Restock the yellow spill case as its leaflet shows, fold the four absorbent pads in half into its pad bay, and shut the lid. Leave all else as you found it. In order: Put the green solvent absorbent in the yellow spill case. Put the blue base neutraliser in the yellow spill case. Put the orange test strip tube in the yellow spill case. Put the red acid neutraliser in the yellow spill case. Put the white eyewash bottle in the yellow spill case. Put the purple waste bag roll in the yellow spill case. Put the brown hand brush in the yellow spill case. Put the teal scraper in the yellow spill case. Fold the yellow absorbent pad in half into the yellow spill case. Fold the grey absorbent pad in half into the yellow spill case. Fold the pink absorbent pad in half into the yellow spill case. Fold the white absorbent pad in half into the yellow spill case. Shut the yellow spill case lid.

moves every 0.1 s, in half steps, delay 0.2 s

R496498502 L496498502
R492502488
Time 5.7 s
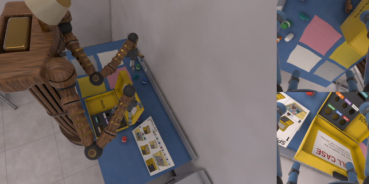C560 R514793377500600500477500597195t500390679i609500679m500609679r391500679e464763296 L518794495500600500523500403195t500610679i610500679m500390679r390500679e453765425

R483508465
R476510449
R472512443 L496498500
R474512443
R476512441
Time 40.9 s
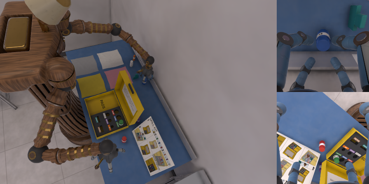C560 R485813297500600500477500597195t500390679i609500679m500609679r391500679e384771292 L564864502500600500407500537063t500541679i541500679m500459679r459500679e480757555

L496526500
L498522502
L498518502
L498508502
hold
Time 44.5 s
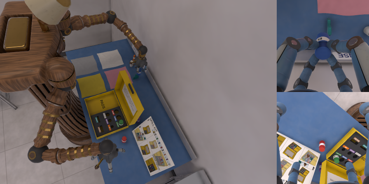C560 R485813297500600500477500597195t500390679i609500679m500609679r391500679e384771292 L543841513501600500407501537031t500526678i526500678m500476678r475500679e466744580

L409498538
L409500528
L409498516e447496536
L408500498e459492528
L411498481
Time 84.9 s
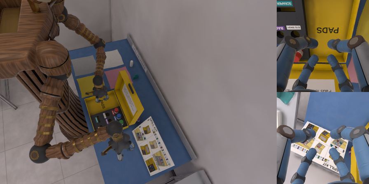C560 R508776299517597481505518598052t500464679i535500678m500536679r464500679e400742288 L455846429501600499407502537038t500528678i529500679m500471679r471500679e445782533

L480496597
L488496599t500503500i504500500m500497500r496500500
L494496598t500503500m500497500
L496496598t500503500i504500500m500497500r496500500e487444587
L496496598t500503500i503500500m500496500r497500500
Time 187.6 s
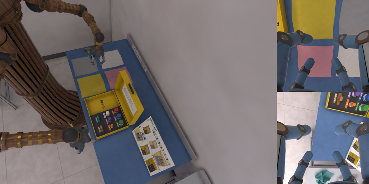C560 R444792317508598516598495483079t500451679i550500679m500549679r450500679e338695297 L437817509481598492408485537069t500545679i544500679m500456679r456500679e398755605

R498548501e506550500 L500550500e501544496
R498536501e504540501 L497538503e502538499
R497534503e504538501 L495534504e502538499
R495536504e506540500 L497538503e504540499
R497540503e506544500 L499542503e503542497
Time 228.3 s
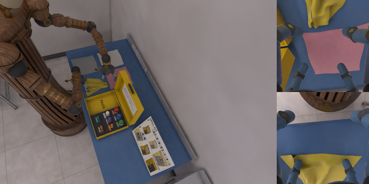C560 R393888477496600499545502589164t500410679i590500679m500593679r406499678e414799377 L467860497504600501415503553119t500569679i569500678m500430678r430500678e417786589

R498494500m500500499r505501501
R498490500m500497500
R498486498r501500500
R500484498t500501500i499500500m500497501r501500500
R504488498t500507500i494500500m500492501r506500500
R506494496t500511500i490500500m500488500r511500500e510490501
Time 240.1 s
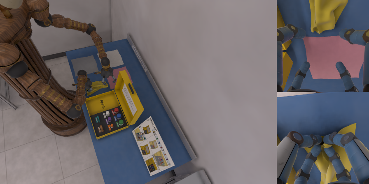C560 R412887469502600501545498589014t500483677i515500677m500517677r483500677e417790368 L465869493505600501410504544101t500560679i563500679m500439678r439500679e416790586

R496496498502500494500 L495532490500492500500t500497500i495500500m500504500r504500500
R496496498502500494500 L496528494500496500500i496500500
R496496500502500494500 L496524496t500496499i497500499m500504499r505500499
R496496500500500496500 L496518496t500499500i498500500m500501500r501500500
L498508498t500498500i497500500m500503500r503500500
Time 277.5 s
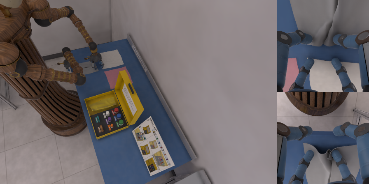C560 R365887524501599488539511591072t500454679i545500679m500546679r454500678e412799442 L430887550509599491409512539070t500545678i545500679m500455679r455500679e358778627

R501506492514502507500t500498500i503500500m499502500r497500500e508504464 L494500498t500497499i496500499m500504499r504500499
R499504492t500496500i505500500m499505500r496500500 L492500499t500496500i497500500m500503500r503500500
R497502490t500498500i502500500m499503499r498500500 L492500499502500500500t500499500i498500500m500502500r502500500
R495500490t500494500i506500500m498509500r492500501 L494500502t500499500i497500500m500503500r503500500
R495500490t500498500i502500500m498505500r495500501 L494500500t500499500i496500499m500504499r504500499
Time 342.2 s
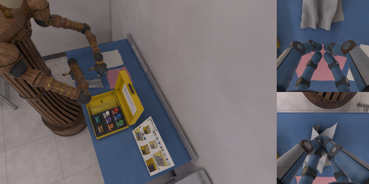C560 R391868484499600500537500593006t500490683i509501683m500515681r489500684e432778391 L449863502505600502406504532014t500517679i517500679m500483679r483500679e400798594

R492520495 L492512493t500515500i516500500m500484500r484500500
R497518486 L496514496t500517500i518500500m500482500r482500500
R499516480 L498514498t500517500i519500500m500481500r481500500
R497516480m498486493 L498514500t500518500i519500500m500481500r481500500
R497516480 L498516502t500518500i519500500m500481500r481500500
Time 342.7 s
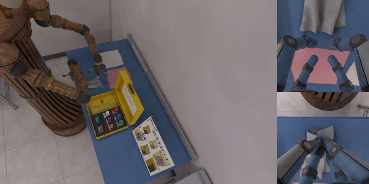C560 R389874484499600499537501593005t500490683i509502683m502515681r490500684e431781392 L447867501505600502404504527049t500535679i533500678m500467678r467500678e398800593

R497516480 L498516500t500514500i516500500m500484500r484500500
R499518482 L498514498
R499518482 L498514498
hold
R498502496 Lt500501500
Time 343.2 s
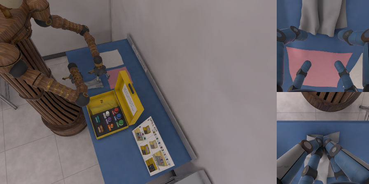C560 R389879480498600500537501593005t500490683i509502683m502514681r490500684e429782388 L447871501505600502404504527098t500559679i559500678m500441679r441500678e397801592

hold
hold
hold
hold
hold
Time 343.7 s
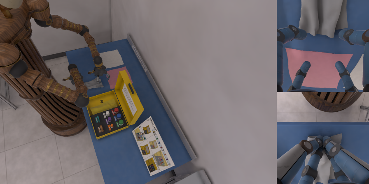C560 R389881478498600500537501593005t500490683i509502683m502514681r490500684e429783386 L447873501505600502404504527101t500560679i561500678m500440679r439500678e396802592

hold
L498506500t500502500i501500500m500498500r498500500
L496514502502498498500t500503500i503500500m500497500r497500500
L496518502t500504500i504500500m500496500r496500500
L496522502500498500500
L496526504500496500500t500506500i506500500m500494500r494500500e494502500
L496530504t500503500i503500500m500497500r497500500
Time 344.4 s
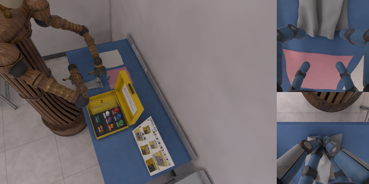C560 R389881478498600500537501593005t500490683i509502683m502514681r490500684e429783386 L447876502506600503404505526107t500564679i563500678m500437679r437500678e396803592

L494530504500498500500t500506500i506500500m500494500r494500500
L494528504
L496522504
L496518500
L496514498
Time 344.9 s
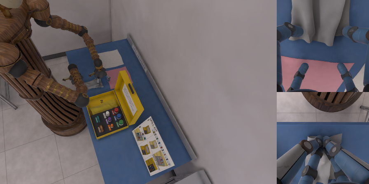C560 R389881478498600500537501593005t500490683i509502683m502514681r490500684e429783386 L446884503505600503403504524121t500571679i570500678m500430679r430500678e393804592

L498512498t500502500i503500500m500497500r497500500
L500506502t500505500i506500500m500494500r494500500
L501500508t500502500i503500500m500497500r498500500
L501500510t500507500i508500500m500494500r494500500
L501500510t500502500i504500501m500498500r498500500
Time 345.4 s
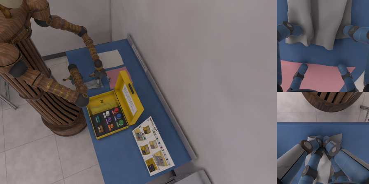C560 R389881478498600500537501593005t500490683i509502683m502514681r490500684e429783386 L446887504505600503403504524128t500574679i573500678m500426679r426500678e392805592

L501500512t500508500i509500501m500493500r493500500
L501498512t500504500i504500501m500498500r498500500
L501498512502498498500t500508500i508500500m500493500r493500500
L499500510t500502500i504500500m500497500r497500500
L501498510t500506500i508499500m500492500r492500500
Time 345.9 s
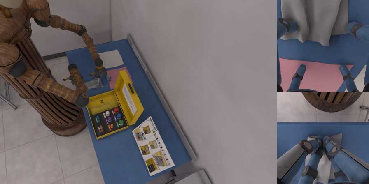C560 R389881478498600500537501593005t500490683i509502683m502514681r490500684e429783386 L447887507505600502403504524141t500581679i584500679m500421679r421500678e391804594

L501498510t500501500i502499500m500498500r498500500
L501500510t500506500i506500500m500493500r493500500
L501498510t500501500i499500500m500498500r498500500
L501498510t500507500i504500500m500493500r493500500
L501498508t500510500i507500500m500489500r489500500
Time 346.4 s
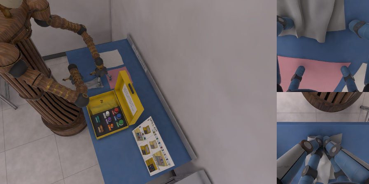C560 R389881478498600500537501593005t500490683i509502683m502514681r490500684e429783386 L448887510506600503403505524155t500588679i593500679m500413679r413500679e390803596

L500496504504500502500t500515500i512500500m500484500r484500500
L500494500510500505500t500512500i515500499m500485500r485500500
L500492496512500505500t500509500i508500500
L501492492510500503500t500506500
L501494488508500503500t500502500
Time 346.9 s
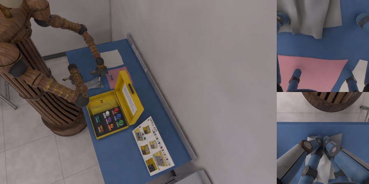C560 R389881478498600500537501593005t500490683i509502683m502514681r490500684e429783386 L449886512503600507403502524190t500604679i606500679m500395679r395500679e392802595

L503496484
L505500480
L505500478
L508500476e521500481
L510500475i503498499
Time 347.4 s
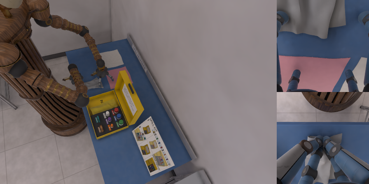C560 R389881478498600500537501593005t500490683i509502683m502514681r490500684e429783387 L450886509501599511403499524195t500607679i605502680m500393679r393500679e396803591

L509498479
L505498484500500498500i504497499
L503490492498500496500
L498478498494500496500i502498499
L496472502490500495500i499500500
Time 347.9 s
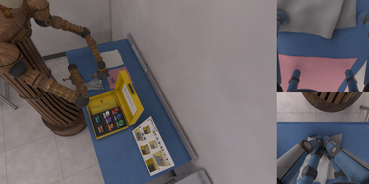C560 R389881478498600500537501593005t500490683i509502683m502514681r490500684e429783386 L452885504502599510403499524195t500607679i608500679m500393679r393500679e400803587

L498472504488500495500i498501500
L498482500
L498492498
L498498498
hold
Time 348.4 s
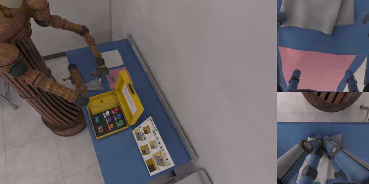C560 R389881478498600500537501593005t500490683i509502683m502514681r490500684e429783386 L452880504505600503403504524195t500607679i607499679m500393679r393500679e396802591

hold
hold
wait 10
L494498498t500496500i495500500m500504500r505500500
L492498495t500492500i492500500m500508500r508500500
L490496493t500489500i488500500m500512500r512500500
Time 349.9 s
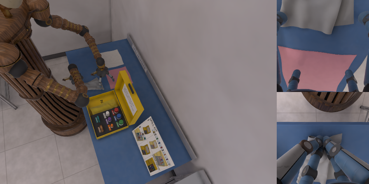C560 R389881478498600500537501593005t500490683i509502683m502514681r490500684e429783386 L452880504505600503403504524195t500607679i607500679m500393679r393500679e396802591

L486496493t500491500i488500500m500511500r511500500
L486498493t500493500i488500500m500511500r511500500
L486498493t500495500i488500500m500511500r512500500
L484496493t500495500i488500500m500511500r512500500
L485496491t500494500i488500500m500511500r512500500
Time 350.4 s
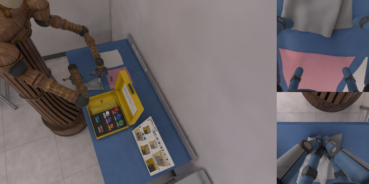C560 R389881478498600500537501593005t500490683i509502683m502514681r490500684e429783386 L450879503505600504403504524167t500594679i591500679m500408679r408500679e396803591

L489498491t500492500i488500500m500511500r512500500
L490498493t500491500i488500500m500511500r512500500
L490498495t500491500i488500500m500512500r512500500
L490500495t500491500i488500500m500512500r512500500
Lt500491500i495500500m500511500r505500500
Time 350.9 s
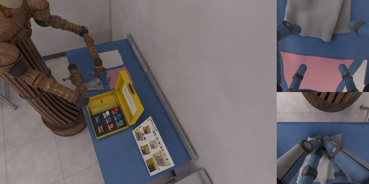C560 R389881478498600500537501593005t500490683i509502683m502514681r490500684e429783386 L447879501505600503403504524139t500583679i573500679m500424679r426500679e395804591

Lt500491500i495500500m500505500r505500500
Lt500489500m500504500r503500500
Lt500498500i499500500r501500500
Lt500495499i490500498m500511498r511500498
Lt500489498i481500496m500519496r519500496
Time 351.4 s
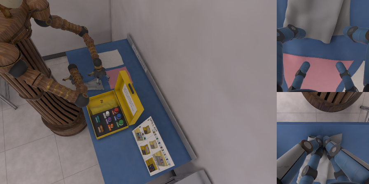C560 R389881478498600500537501593005t500490683i509502683m502514681r490500684e429783386 L446879501505600503403504524112t500569679i562500679m500437679r437500679e395804591

L498502500t500495500i501500500m500499500r500501500
L498508500t500498500r493500501
L496512500t500502501r489500502
L496516498
L498518498
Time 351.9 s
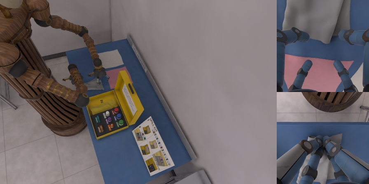C560 R389881478498600500537501593005t500490683i509502683m502514681r490500684e429783386 L446880501505600504403504524097t500561679i557500678m500444678r444500678e394804591

L498518498
L498516498
L498514498
L498512498
L498510500t500498500i498500500m500502500r502500500
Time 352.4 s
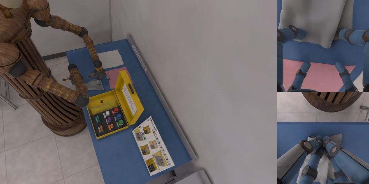C560 R389881478498600500537501593005t500490683i509502683m502514681r490500684e429783386 L446885501505600504403504524102t500561679i561500679m500439679r439500679e393805590

L496504500t500496499i496500499m500505499r505500499
Lt500498500i498500500m500502500r502500500
L496498498t500498500i498501500m500502500r502500500
L494498496t500497500i496501500m500504500r504500500
hold
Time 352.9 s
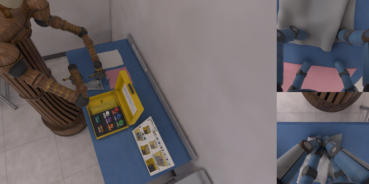C560 R389881478498600500537501593005t500490683i509502683m502514681r490500684e429783386 L445888501505600503403504524096t500558678i559499678m500442678r442500678e393806590

L496500496t500497500i496500500m500504500r504500500
L496500496t500497500i496500500m500504500r504500500
L494498498t500497500
L494498498t500497500i497500500m500503500r503500500
Lt500497500i497500500m500503500r503500500
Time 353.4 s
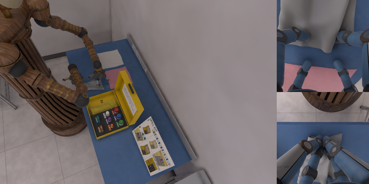C560 R389881478498600500537501593005t500490683i509502683m502514681r490500684e429783386 L445888500505600504403504524088t500555679i554500678m500447678r447500678e393806589

L496500496t500497500i497500500m500503500r503500500
Lt500497500i497500500m500503500r503500500
L494498496t500497499i497500499m500503499r503500499
Lt500497499i497500499m500503499r503500499
L496500498t500497500i497500500
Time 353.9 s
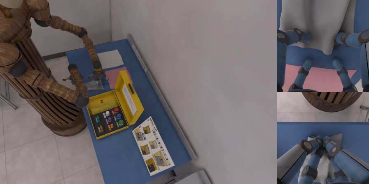C560 R389881478498600500537501593005t500490683i509502683m502514681r490500684e429783386 L444888500505600504403504524079t500550679i550500678m500451678r451500678e392806589

L494500498m500502500r502500500
L494498496t500499500
L494498496t500499500i498500500m500502500r502500500e506496502
L494498498t500498500i498500500m500502500r502500500
L496498498m500502500
